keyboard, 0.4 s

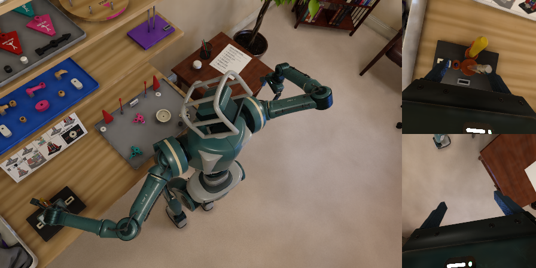R 583 1327 980, 0 100 0, -40 0 92, 110. L -478 1434 315, -37 87 33, 67 1 74, 87. Base. Camera 1553, 13 88 46, 99 -15 0

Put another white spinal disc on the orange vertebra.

L> d53 r26 w8 k2 l2
